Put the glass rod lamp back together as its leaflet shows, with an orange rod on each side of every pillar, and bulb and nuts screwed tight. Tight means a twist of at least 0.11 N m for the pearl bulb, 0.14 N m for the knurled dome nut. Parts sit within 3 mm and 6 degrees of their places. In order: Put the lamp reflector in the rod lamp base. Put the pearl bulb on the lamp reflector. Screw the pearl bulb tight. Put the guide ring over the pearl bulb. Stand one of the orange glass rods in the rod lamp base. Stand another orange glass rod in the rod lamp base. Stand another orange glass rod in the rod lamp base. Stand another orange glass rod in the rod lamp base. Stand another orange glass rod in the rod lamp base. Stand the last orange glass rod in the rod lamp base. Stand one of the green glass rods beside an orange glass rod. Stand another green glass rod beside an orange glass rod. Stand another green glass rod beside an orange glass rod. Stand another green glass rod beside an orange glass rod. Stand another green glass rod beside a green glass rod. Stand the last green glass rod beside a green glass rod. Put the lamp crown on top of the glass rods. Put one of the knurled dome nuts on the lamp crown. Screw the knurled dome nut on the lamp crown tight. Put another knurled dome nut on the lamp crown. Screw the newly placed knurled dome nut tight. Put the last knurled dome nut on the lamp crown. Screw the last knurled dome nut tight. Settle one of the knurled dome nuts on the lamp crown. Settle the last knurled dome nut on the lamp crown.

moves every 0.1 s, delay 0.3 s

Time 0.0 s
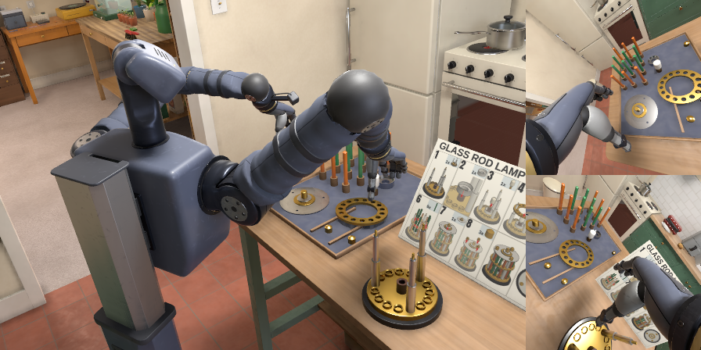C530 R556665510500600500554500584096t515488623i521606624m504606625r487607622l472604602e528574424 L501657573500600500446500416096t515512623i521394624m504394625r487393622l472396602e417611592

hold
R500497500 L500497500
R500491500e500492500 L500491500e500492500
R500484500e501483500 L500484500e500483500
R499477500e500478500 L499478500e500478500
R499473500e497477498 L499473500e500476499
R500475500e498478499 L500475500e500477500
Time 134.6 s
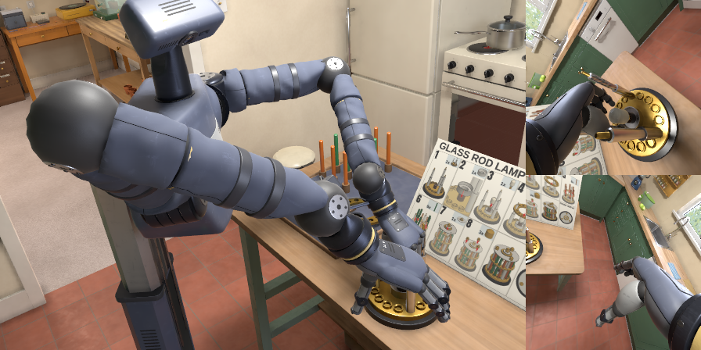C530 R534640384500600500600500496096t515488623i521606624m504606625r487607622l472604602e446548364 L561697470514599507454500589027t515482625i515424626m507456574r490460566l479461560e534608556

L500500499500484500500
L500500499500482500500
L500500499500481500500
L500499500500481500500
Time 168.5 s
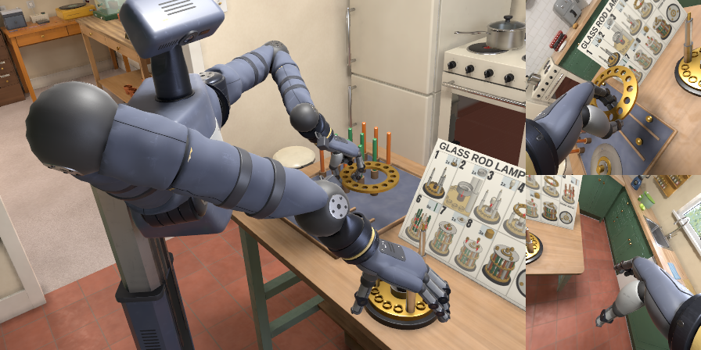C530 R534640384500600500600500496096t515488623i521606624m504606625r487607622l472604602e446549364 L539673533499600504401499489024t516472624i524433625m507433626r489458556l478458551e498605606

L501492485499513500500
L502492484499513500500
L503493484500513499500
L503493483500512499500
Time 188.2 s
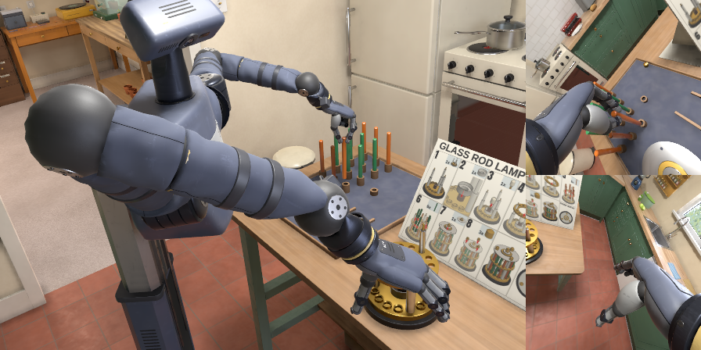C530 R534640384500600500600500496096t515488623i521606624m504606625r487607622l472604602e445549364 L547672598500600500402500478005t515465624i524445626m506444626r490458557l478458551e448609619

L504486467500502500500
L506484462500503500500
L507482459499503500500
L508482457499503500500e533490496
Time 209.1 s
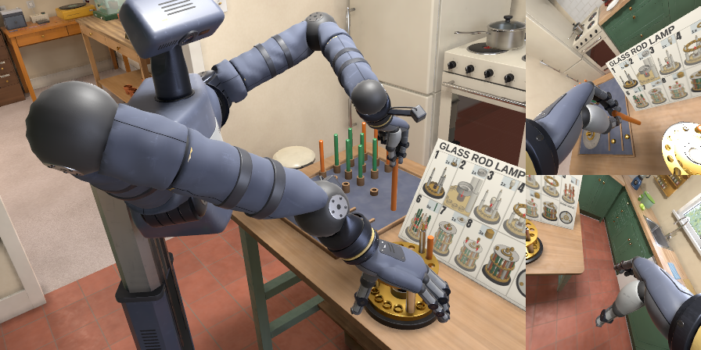C530 R534640384500600500600500496096t515488623i521606624m504606625r487607622l472604602e446549364 L565647503499600501437500422005t515464625i524444626m506445626r490458556l478458551e529579558

L505506473
L505512480500499499500
L504518487
L502519492t501488496i499506498m499506497r500499500
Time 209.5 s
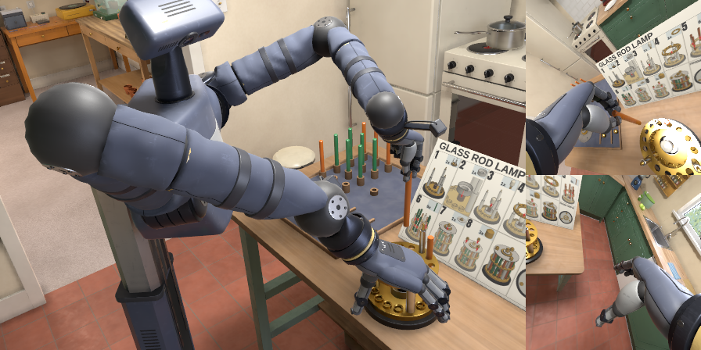C530 R534640384500600500600500496096t515488623i521606624m504606625r487607622l472604602e445549364 L568648490499600501438500421005t515464625i524444626m506445626r490458556l478458551e532580546

L500515496499500500500t501490497i500505499m499505498
L499510499
L499504501i499505498
hold
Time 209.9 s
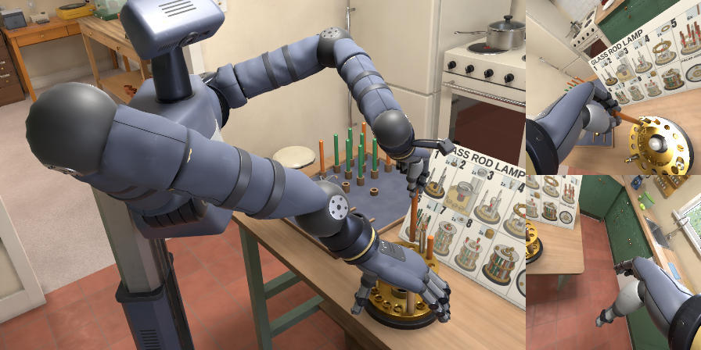C530 R534640384500600500600500496096t515488623i521606624m504606625r487607622l472604602e445549364 L570656484499600501439500421005t515464625i524444626m506445626r490458556l478458551e534585538

hold
hold
hold
hold
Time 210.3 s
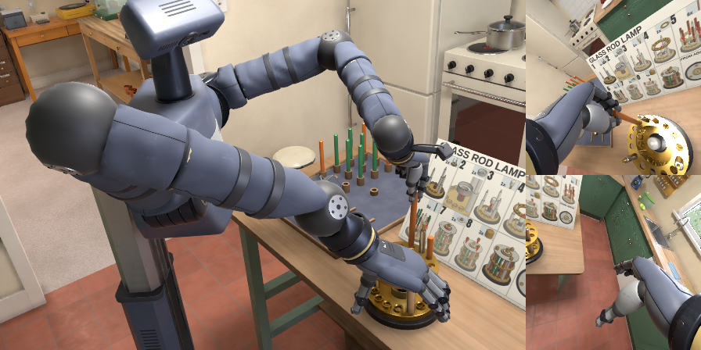C530 R534640384500600500600500496096t515488623i521606624m504606625r487607622l472604602e445549364 L569658484500600500439500421005t515464625i524444626m506445626r490457556l478458551e534586538

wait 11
L500501500501500500500
L499502500501500499500
L499502500501500499500
L499502500501500499500
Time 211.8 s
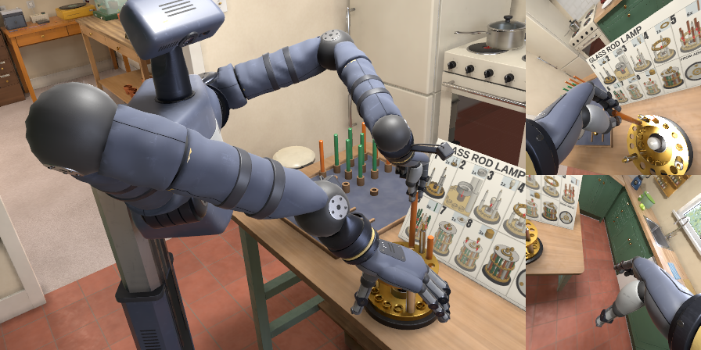C530 R534640384500600500600500496096t515488623i521606624m504606625r487607622l472604602e445549364 L569657484500600500439500421005t515464625i524444626m506445626r490457556l478458551e534586538

L499503500501500499500e500498496
L499504500
L500504500
L500504501
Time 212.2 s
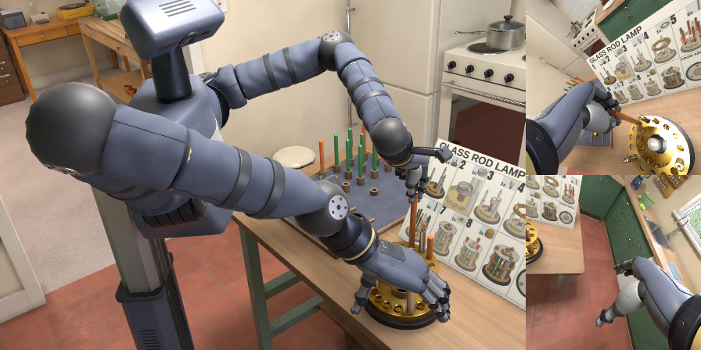C530 R534640384500600500600500496096t515488623i521606624m504606625r487607622l472604602e446549364 L569659484501600502439502421005t515464625i524444626m506445626r490457556l478458551e534586536

L499504501
L499504501
L499503500
L499503499
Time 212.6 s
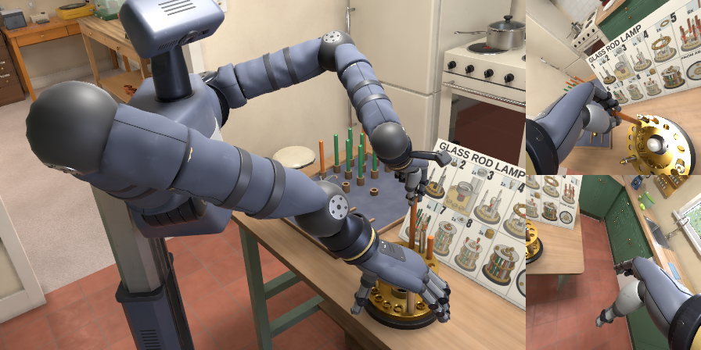C530 R534640384500600500600500496096t515488623i521606624m504606625r487607622l472604602e446548364 L569660484501600503439503421005t515464625i524444626m506445626r490457556l478458551e534586536

hold
hold
Li498506498
hold
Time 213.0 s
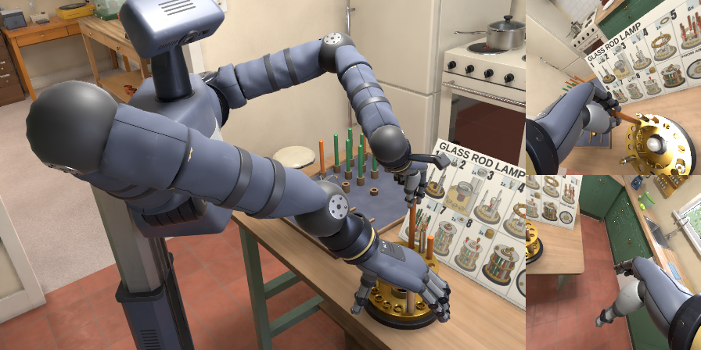C530 R534640384500600500600500496096t515488623i521606624m504606625r487607622l472604602e446548364 L569662484501600503439503421005t515464625i524444626m506445626r490457556l478458551e535587536

hold
L499505500
L499510500
L500513500
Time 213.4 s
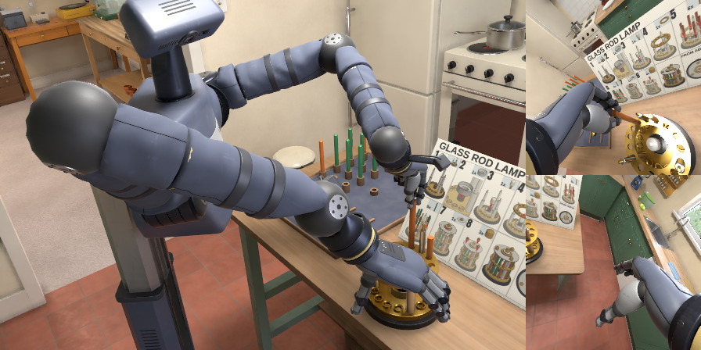C530 R534640384500600500600500496096t515488623i521606624m504606625r487607622l472604602e446548364 L569662484501600503439503421005t515464625i524444626m506445626r490457556l478458551e535587536

L501513500
L500513500
L500512499
L500512499
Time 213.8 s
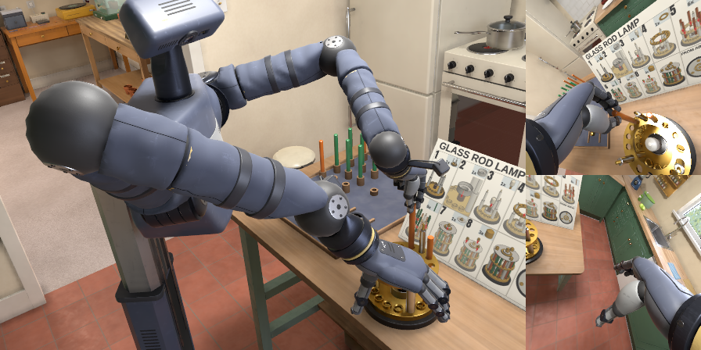C530 R534640384500600500600500496096t515488623i521606624m504606625r487607622l472604602e446548364 L569666484501600503439503421005t515464625i524444626m506445626r490457556l478458551e535590535

L500512500
L500513500
L501513500
L501513500
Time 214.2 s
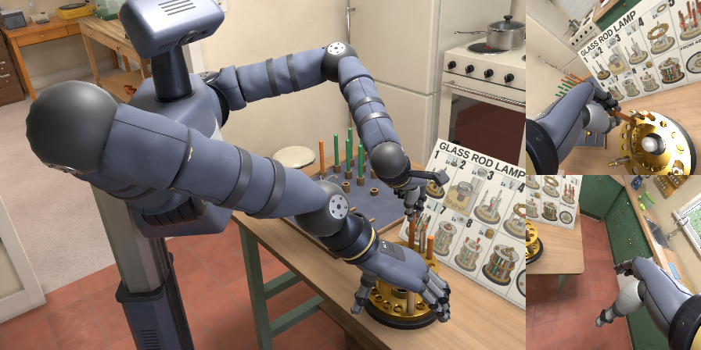C530 R534640384500600500600500496096t515488623i521606624m504606625r487607622l472604602e446548364 L569672484501600503439503421005t515464625i524444626m506445626r490457556l478458551e536593534

L500511500
L499511500
L499510500
L500506500
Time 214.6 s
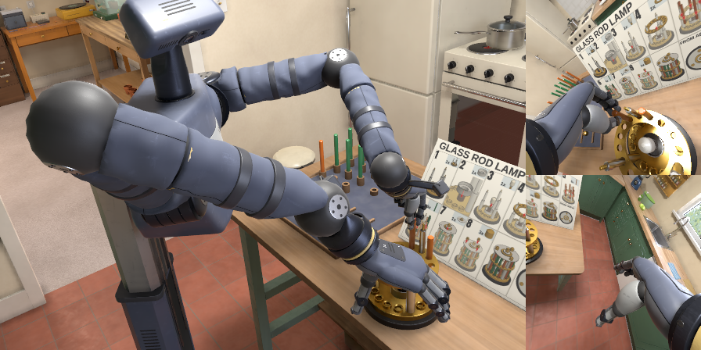C530 R534640384500600500600500496096t515488623i521606624m504606625r487607622l472604602e446548364 L569678484501600503439503421005t515464625i524444626m506445626r490457556l478458551e536597533

hold
hold
hold
hold
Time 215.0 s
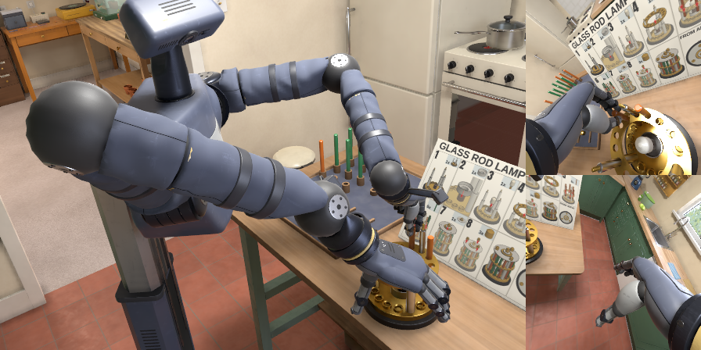C530 R534640384500600500600500496096t515488623i521606624m504606625r487607622l472604602e446548364 L569681484501600503439503421005t515464625i524444626m506445626r490457556l478458551e536599532

Lt500495499i499503499m500502499
Lt500499500i500501500m500501500
Lt500501500i500498500m500498500
Lt500503500i500497500m500497500
Lt500504500i500496500m500496500
Lt500508500i500492500m500491500r500501502l500501501
Lt500509500i500489500m500488500r501503503l501503503
Lt500507499i500492499r500502506l500501504
